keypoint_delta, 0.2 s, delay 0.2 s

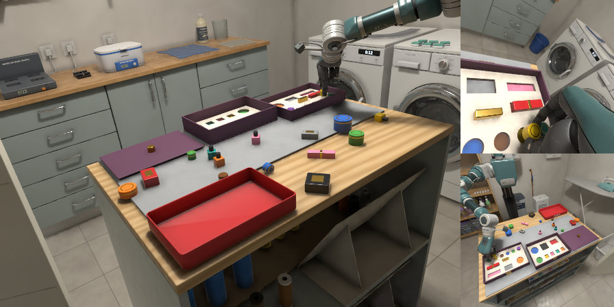R 285 388 1188, 1 100 1, 9 -1 100, 9, tips 15 30 124, 15 63 125, 7 44 63, -10 42 56, -22 41 51. Base. Camera 449, -5 45 89, 99 10 0

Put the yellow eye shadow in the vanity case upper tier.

R500508500500499510498499492t501511497i501489497m500500501r500500500l501500500
